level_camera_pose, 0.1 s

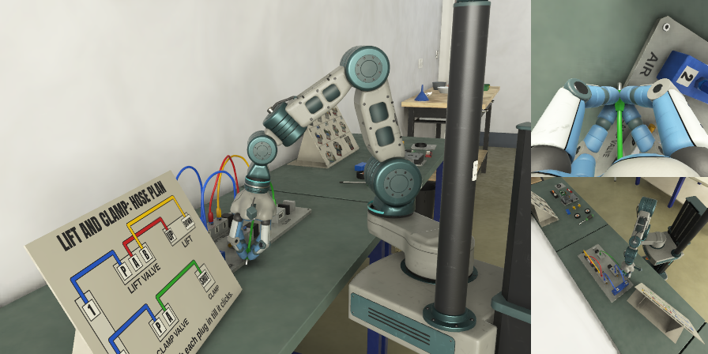R -56 491 1134, -16 99 1, -66 -11 75, 8, tips 0 -14 155, 14 0 156, 0 13 156, -13 0 156. Base. Camera 521, -1 26 97, 100 3 0
R486623534484599501434489575008t500500500i500500500m500500500r500500500 B500500500

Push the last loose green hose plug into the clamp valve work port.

R487620534484599501432488572000t500520488i467500476m500467476r533500476
